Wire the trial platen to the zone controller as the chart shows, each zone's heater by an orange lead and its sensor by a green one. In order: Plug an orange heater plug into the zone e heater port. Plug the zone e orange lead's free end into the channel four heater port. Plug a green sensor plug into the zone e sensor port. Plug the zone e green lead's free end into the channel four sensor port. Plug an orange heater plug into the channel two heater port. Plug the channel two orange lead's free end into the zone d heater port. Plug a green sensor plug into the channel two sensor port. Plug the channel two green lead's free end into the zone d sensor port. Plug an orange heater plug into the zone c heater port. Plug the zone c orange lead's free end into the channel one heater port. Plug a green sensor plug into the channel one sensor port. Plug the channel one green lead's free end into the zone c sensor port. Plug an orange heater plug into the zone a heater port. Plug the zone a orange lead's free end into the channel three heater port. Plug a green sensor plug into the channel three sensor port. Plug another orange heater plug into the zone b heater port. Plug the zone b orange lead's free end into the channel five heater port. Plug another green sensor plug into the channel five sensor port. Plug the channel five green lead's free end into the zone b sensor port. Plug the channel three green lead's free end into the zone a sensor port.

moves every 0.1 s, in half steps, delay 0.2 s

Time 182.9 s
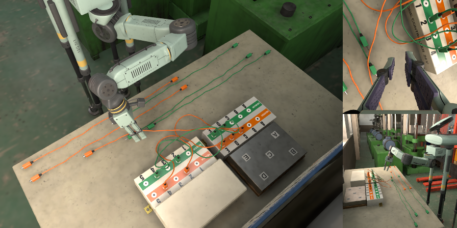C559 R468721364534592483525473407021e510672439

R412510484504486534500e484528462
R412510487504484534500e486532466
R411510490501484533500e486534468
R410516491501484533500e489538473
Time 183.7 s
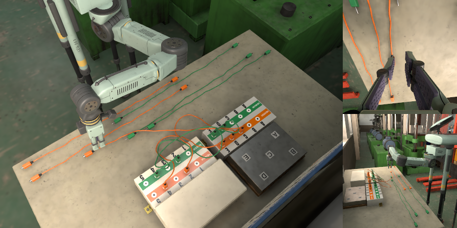C559 R430726358490599490553496415021e502681423

R486520500
R493512500
hold
hold
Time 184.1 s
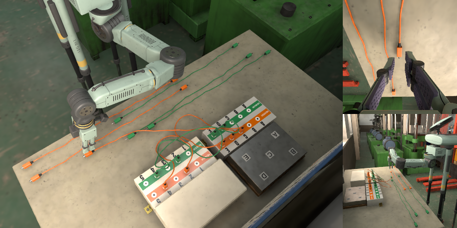C559 R421731357483598488557500418021e501688420

hold
R503506501
R503514501
R502530499500502500500
R499540498500504500500
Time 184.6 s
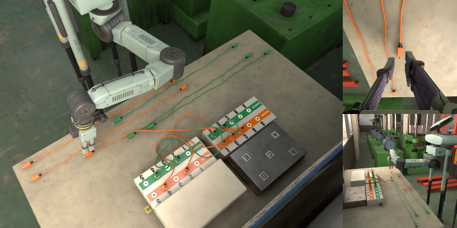C559 R421732357483598488557500418021e501689420

R499548498
R500548500
R500536500
R500522500e504506502
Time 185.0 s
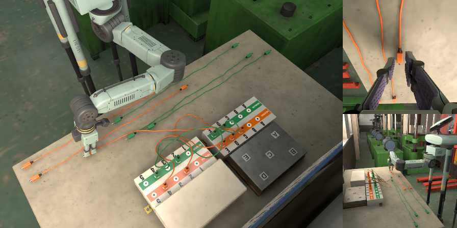C559 R421740357483598489556500417021e501694420

R498510501
hold
hold
R501500502
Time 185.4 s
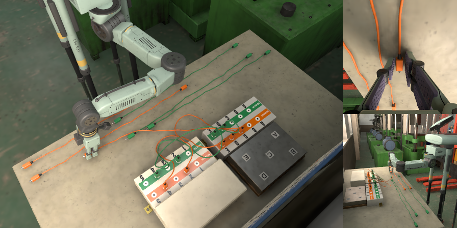C559 R421745357483598489556500417021e502696421

R502500503
hold
hold
hold
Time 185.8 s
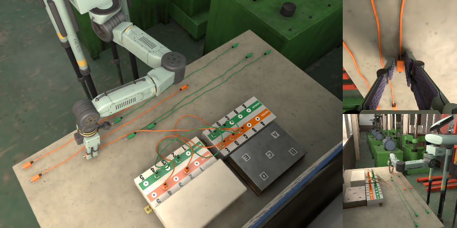C559 R421745358483598488555500417021e502696421

R502500499500500500479
hold
hold
hold
hold
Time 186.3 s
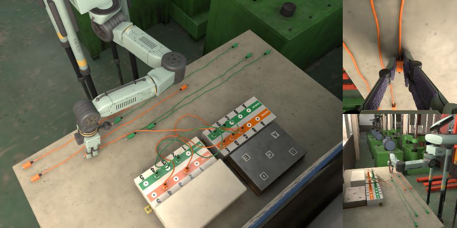C559 R421745358483598489555500417014e502696421

hold
hold
hold
R501492502
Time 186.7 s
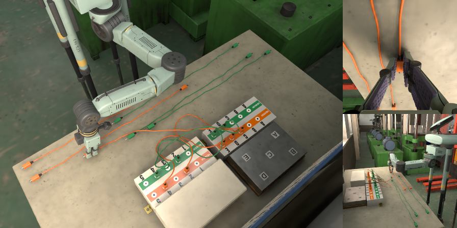C559 R421745358483598489556500417013e502696421

R506480501499502498500
R521466503498506494500
R534456504497512488500
R548456506497520481500
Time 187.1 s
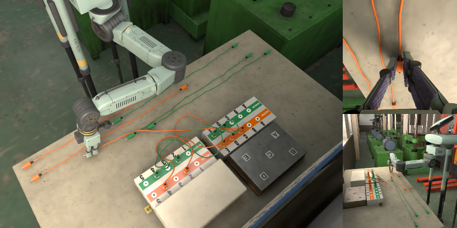C559 R422743358484598488555499416013e502695421

R558464507496524476500e510454518
R568470507497528473500e514454524
R572474510497528473500e515462529
R574476510497528473500e518470534
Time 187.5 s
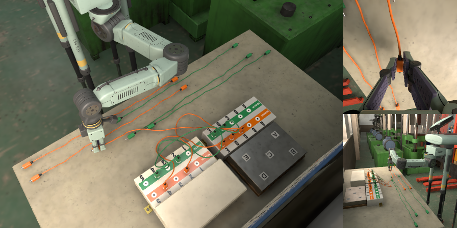C559 R433734359496599486541489409013e504687424

R579478510498528475500e520474537
R589478507498530475500e526474545
R595480508499530477500e527480551
R593482509499530477500e527482554
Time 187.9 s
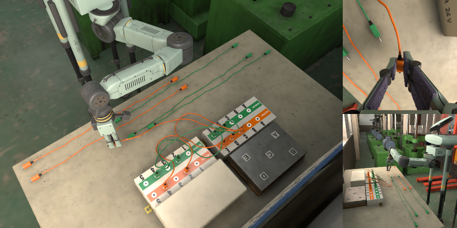C559 R450729361511598483518482403013e508681431

R585484512496528476500e525484555
R577486511495526475500e521484553
R569488509494526473500e517484551
R561490507493524471500
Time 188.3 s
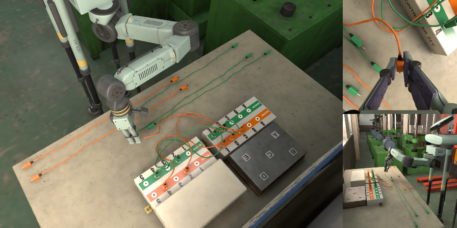C559 R469726363523595477493478403013e514677443

R551490507490522471500
R542494505488522472500
R537496504487522470500
R532496505487520470500
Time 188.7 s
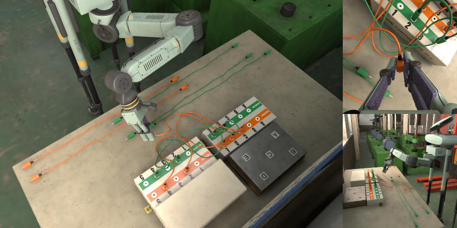C559 R481723365537587466472476407013e517674453

R529496504487518470500
R528496503489518469500
R526496502489518469500
R523496502487516470500e501482526
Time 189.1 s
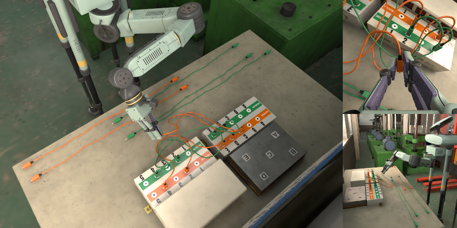C559 R488723366549573453453476415013e519672460

R523496502487516470500
R520496501488518467500
R519498499488518467500e509514520
R518498498489516469500e515534519
